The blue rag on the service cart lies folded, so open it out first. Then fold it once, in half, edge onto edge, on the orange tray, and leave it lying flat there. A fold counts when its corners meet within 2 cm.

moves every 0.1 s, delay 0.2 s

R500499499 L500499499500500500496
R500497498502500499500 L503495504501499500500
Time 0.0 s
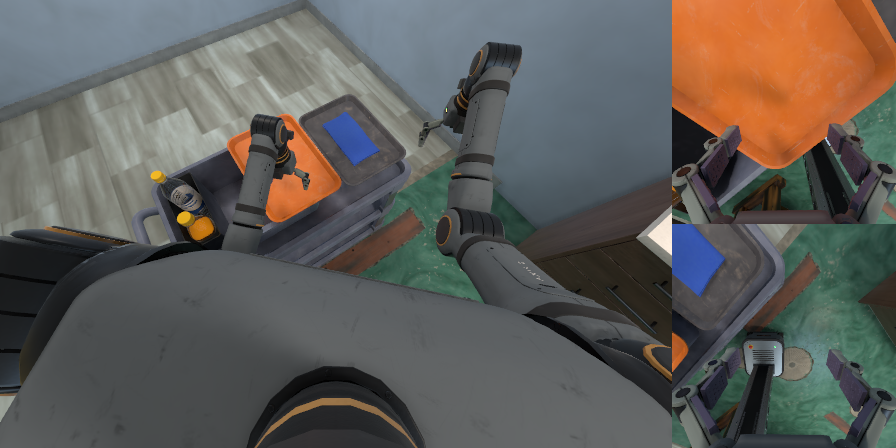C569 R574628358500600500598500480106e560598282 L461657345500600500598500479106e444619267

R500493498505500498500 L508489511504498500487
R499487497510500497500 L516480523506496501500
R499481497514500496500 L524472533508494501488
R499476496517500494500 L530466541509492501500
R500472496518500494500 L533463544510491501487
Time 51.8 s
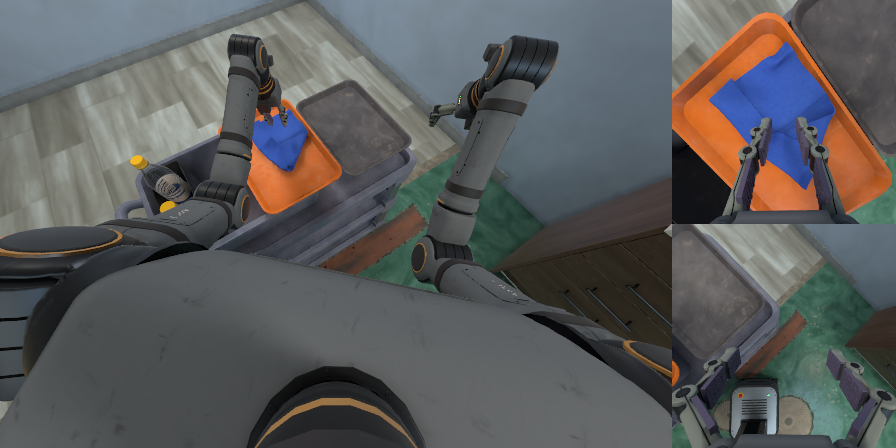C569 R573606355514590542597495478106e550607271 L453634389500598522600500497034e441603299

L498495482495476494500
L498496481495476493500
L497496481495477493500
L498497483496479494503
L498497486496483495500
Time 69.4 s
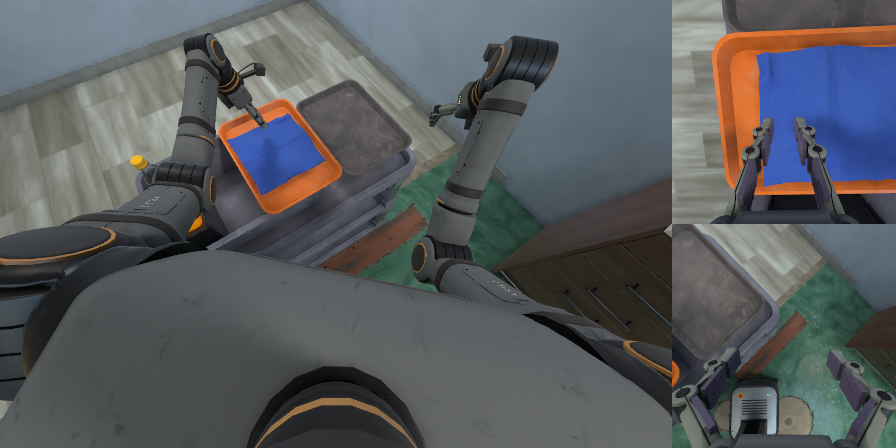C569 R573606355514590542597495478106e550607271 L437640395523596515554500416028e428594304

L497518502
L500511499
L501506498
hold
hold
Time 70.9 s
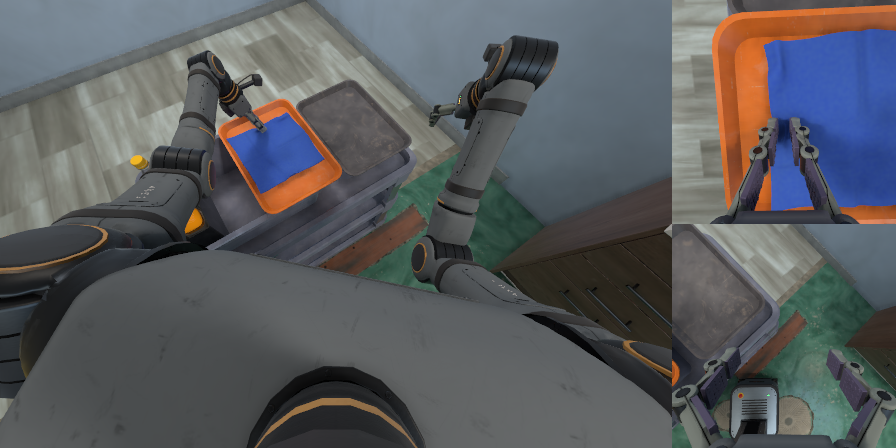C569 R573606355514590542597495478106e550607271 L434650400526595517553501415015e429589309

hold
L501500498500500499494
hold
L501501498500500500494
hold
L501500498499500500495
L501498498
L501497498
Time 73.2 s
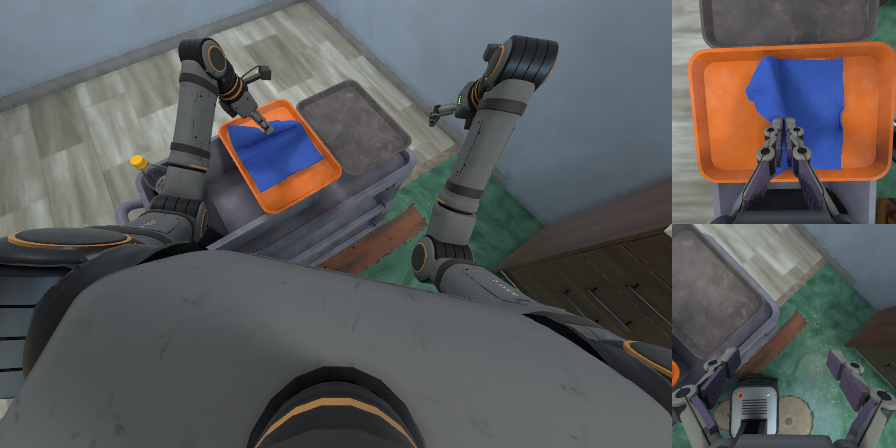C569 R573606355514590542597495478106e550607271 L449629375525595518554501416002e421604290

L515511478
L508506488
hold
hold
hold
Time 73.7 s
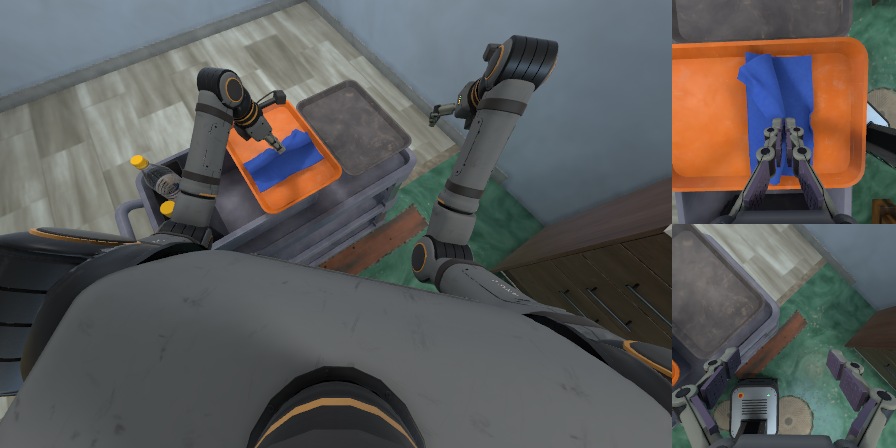C569 R573606356514590542597495478106e550607271 L457634363526595517554500416002e422610280

hold
hold
hold
hold
hold
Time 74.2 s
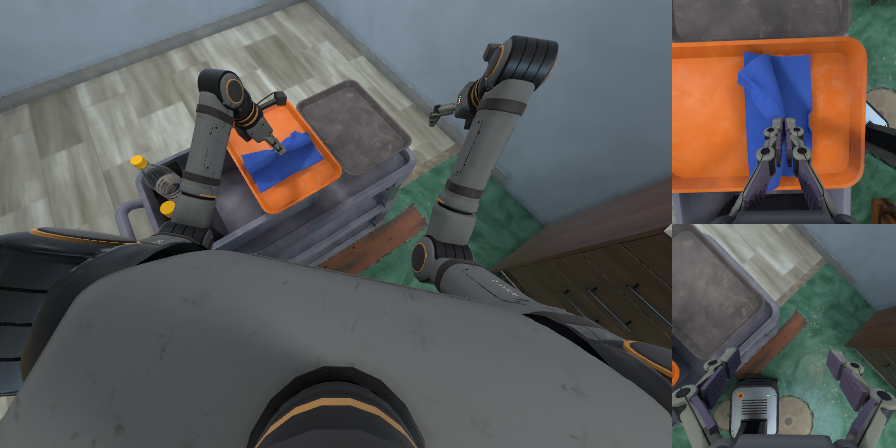C569 R573606356514590542597495478106e550607271 L457634362526595516553500415002e422610280

hold
hold
hold
hold
hold
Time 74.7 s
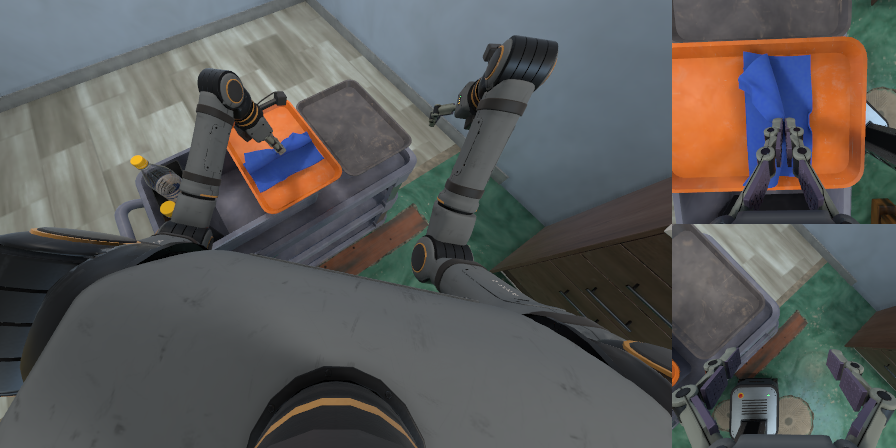C569 R573606356514590542597495478106e550607271 L457634362526595517553500415002e422610280

hold
hold
hold
hold
hold
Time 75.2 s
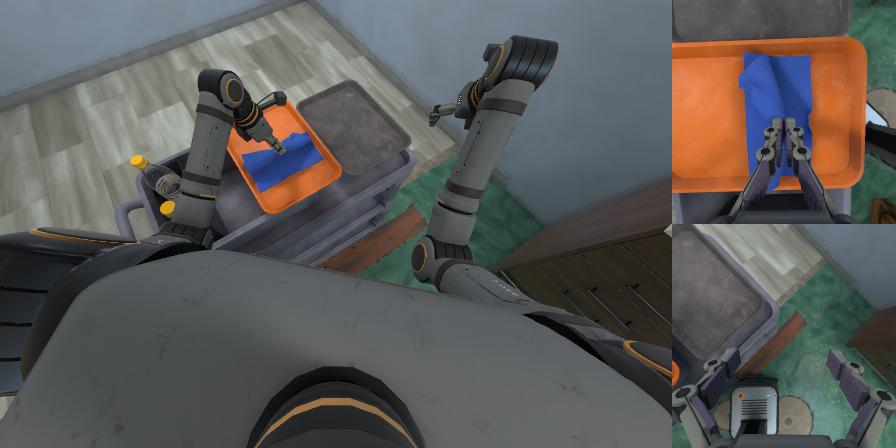C569 R573606356514590542597495478106e550607271 L457634362526595517553500415002e422610280

hold
hold
hold
hold
hold
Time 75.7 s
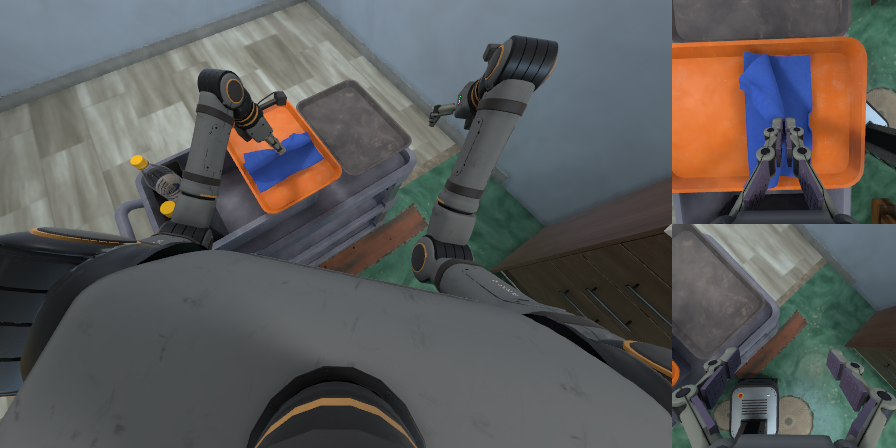C569 R573606356514590542597495478106e550607271 L457634362526595517553500415002e422610280

hold
hold
hold
L502504496
L504510492
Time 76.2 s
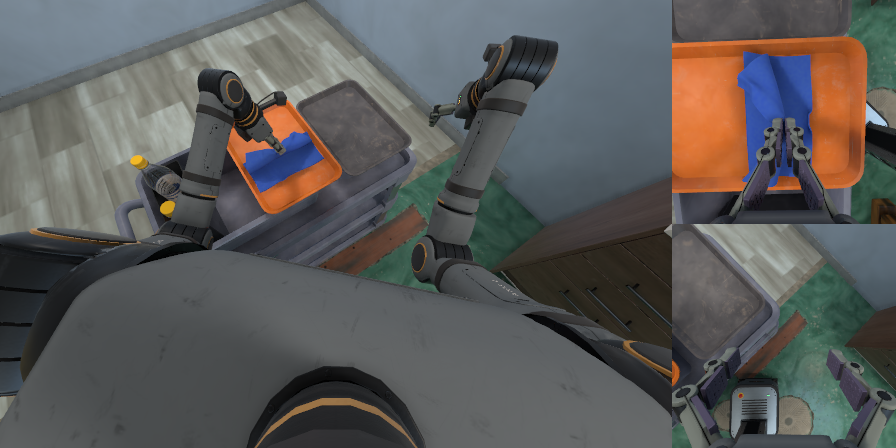C569 R573606356514590542597495478106e550607271 L457634362526595517553500415002e422610280

L507518488
L508523486
L508524487
L507522488
L505518491
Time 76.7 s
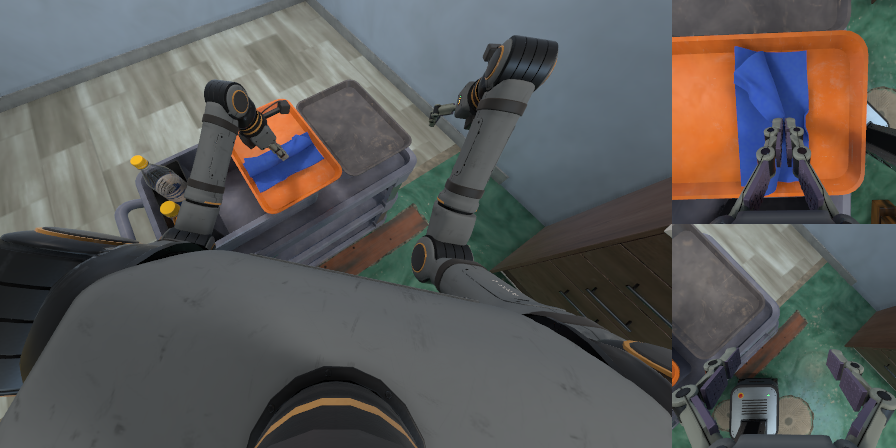C569 R573606356514590542597495478106e550607271 L459639360526595517553500415002e423612276

L503513494
L502507496
L501503498
hold
hold
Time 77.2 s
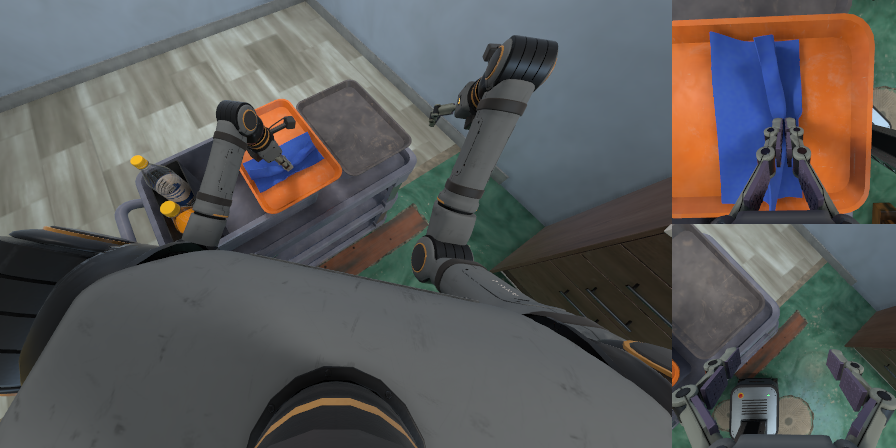C569 R573606356514590542597495478106e550607271 L461647357526595516553500415002e426615271

hold
hold
L500498499500500500515
hold
hold
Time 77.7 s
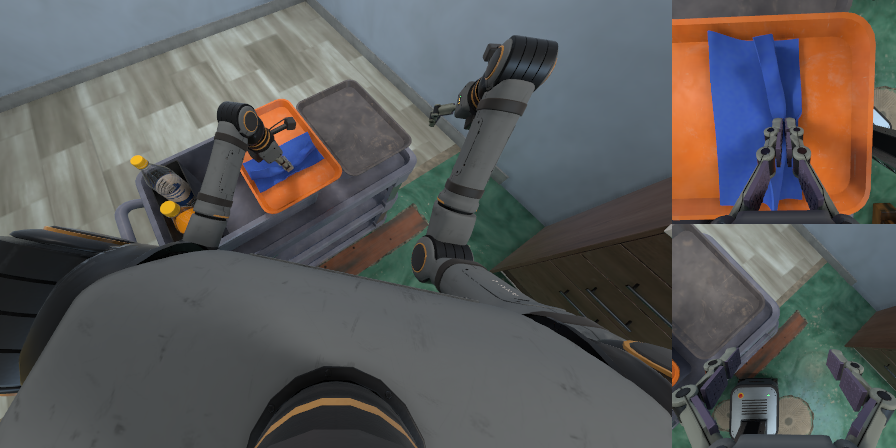C569 R573606356514590542597495478106e550607271 L461647356526595517553500415002e426615271

hold
L501499499500500500519
L501498499
L501496499500500500515
L500490498
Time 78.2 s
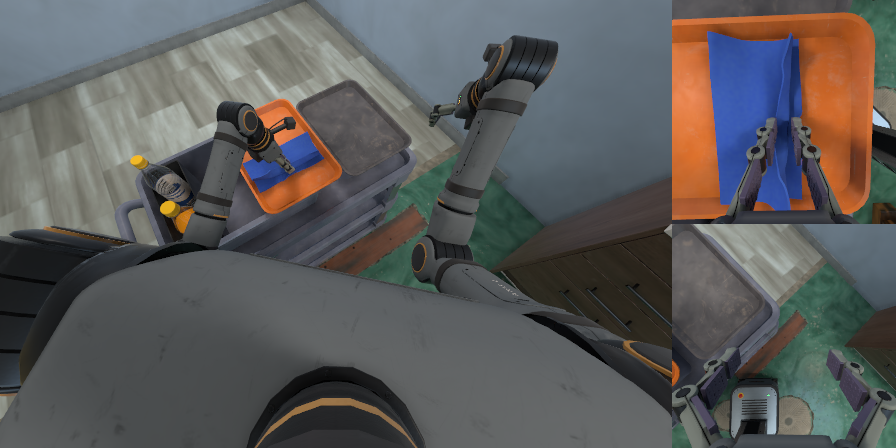C569 R573606356514590542597495478106e550607271 L461647357526595516553500415019e426615271

L500482498500500500508
L494469498
L485458498500500500512
L472452500
L460452501500500500509
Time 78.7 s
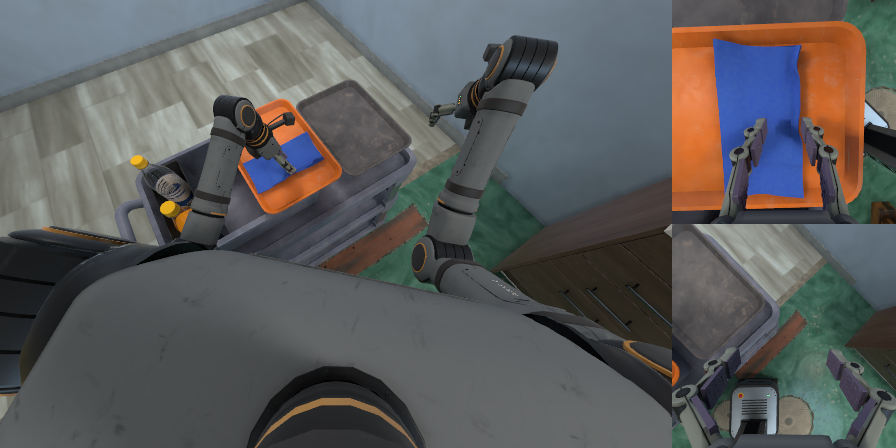C569 R573606356514590542597495478106e550607271 L461644356526595516553500415045e424614273

L458459502
L463467501
L477478501
L489488500
hold
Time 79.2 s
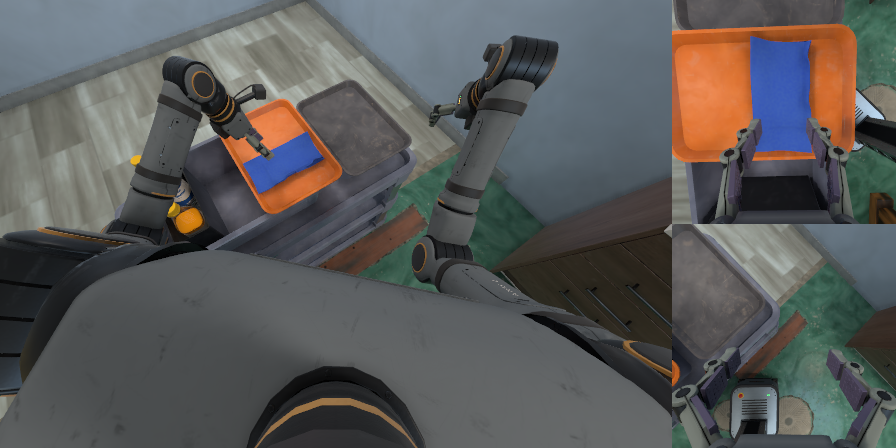C569 R573606356514590542598495478106e550607271 L447624357526595517554500416060e403600278

L500498499
hold
hold
hold
hold
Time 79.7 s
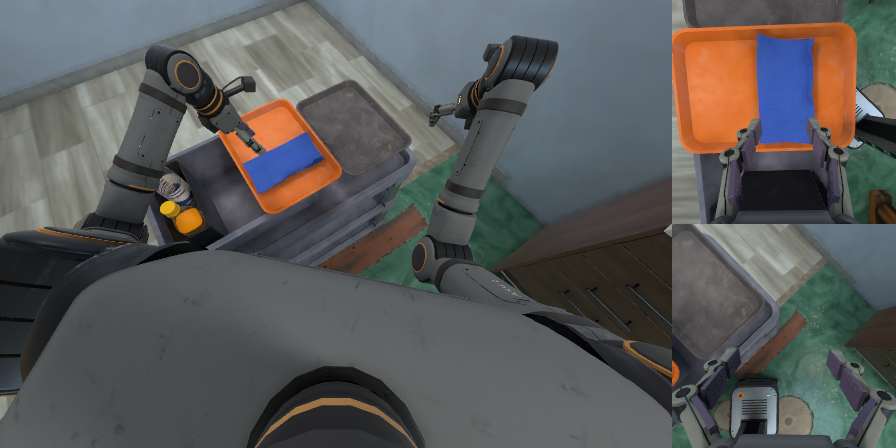C569 R573606356514590542597495478106e550607271 L444622357526595516554500416060e399596278

L501499498
hold
L500499497
L500499498
L500499498
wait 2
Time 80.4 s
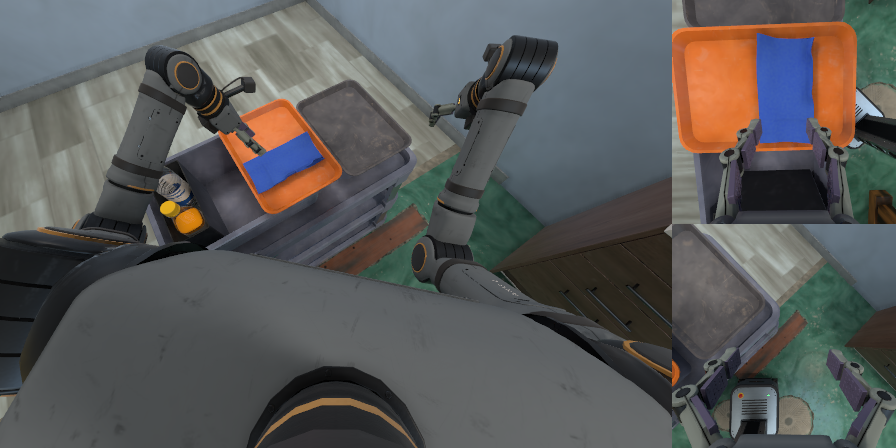C569 R573606356514590542597495478106e550607271 L444622357526595516554500416060e398596278

L511503501501500501493
L523508504501500503479
L540515508502500504500
L553520510502499506473
L562523512502499507500
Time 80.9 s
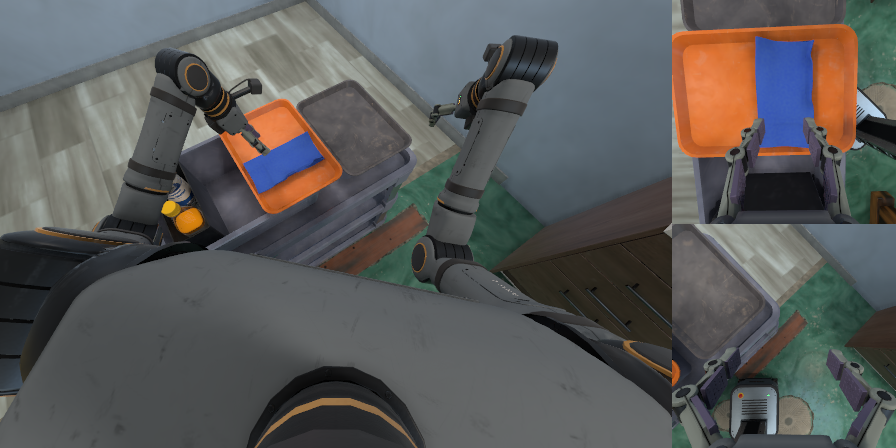C569 R574606356514590542597495478106e550607271 L448624358525595517553501415046e404600279

L565524512501498509480
L564523513496498512500
L562524512492498514488
L552528511487499514500
L538533508484500512500
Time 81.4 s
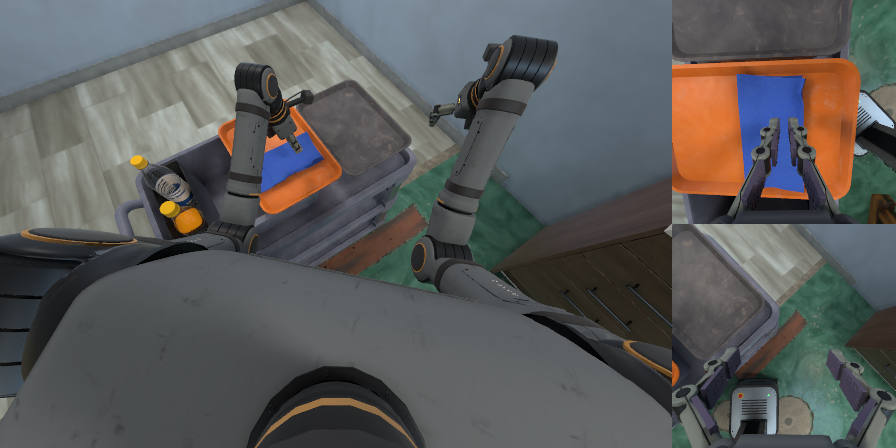C569 R573606356514590542597495478106e550607271 L469633364515597518555507417011e444614282

L521532505488501508500
L508526501
L501519499
L499513498
L500508498
